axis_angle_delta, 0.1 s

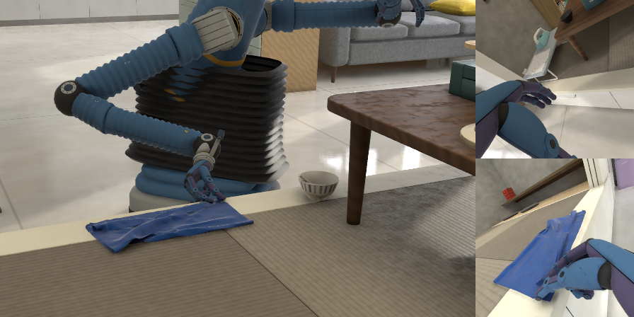R 344 -804 13, 75 -53 -39, -59 -81 -5, 7, tips 17 24 145, 15 59 142, 6 34 78, -9 31 70. L 703 -28 426, 0 0 -100, -100 0 0, 116, tips 15 27 139, 23 -111 142, 6 -111 142, -10 -112 137. Camera 992 -2520 749, -31 90 -32, 94 33 2

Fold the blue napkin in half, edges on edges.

right position: -0.5 0.3 0.3; gripper: 0.6; thumb: -0.2 0.0 -0.1; index: 0.0 0.0 0.0; middle: 0.0 0.1 0.2; ring: 0.0 0.0 0.1
